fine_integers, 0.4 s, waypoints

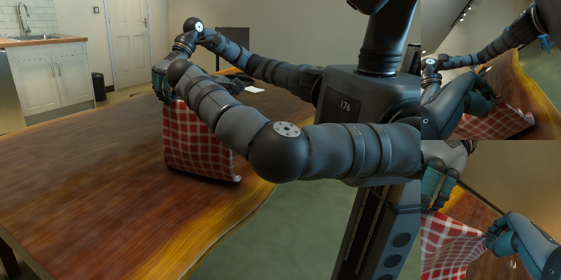R 458 -285 1032, 5 5 -100, 73 67 8, 1, tips 16 41 123, 22 57 126, 4 55 125, -13 51 122, -27 52 110. L 327 -170 1033, -26 -38 -89, 50 73 -46, 0, tips 15 -42 122, 21 -57 125, 4 -57 125, -13 -54 122, -27 -54 109. Camera 484 502 1277, -17 -89 -43, -99 17 3
45819,-28509,103201,12521,28502,1098,51,1587,4059,12307,2159,5678,12570,410,5542,12511,-1266,5064,12211,-2728,5181,10956,32692,-17038,103260,-8656,-27901,6768,14,1513,-4161,12227,2106,-5677,12519,410,-5675,12475,-1296,-5416,12183,-2735,-5444,10943

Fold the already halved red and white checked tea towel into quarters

50126,-23653,96258,12555,28426,1159,0,1694,5359,11807,2011,4830,12228,429,5239,12359,-1254,5037,12184,-2754,5324,10958,36983,-12061,96273,-8149,-28812,5248,0,1663,-5215,11823,2040,-4942,12275,458,-5416,12343,-1251,-5417,12173,-2729,-5441,10944
